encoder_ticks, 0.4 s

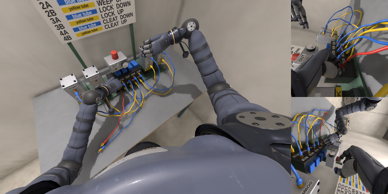R joints 43 39 -17 99 103 -79 -113, 562 -160 290, 69 53 -50, -61 79 0, 12, tips 15 28 124, 15 66 125, 7 44 75, -10 40 66, -21 39 60. L joints 15 14 -28 115 25 -59 -42, 536 33 97, 61 0 -80, -31 92 -24, 0, tips 17 -37 124, 16 -59 125, 6 -45 62, -10 -43 56, -22 -42 51. Torso joints 754. Base. Camera 114 -22 600, 50 -16 -85, -30 -95 0
2532,2495,1854,3178,3219,1146,766,12,15,28,124,15,66,125,7,44,75,-10,40,66,-21,39,60,2218,2210,1725,3353,2333,1375,1567,0,17,-37,124,16,-59,125,6,-45,62,-10,-43,56,-22,-42,51,754,0,0,2048

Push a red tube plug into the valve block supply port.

2535,2492,1851,3173,3217,1146,764,11,15,28,124,15,66,125,7,44,75,-10,40,66,-21,39,60,2227,2214,1730,3339,2345,1382,1561,0,19,-53,118,19,-43,119,6,-45,62,-10,-43,55,-21,-42,51,754,0,0,2048
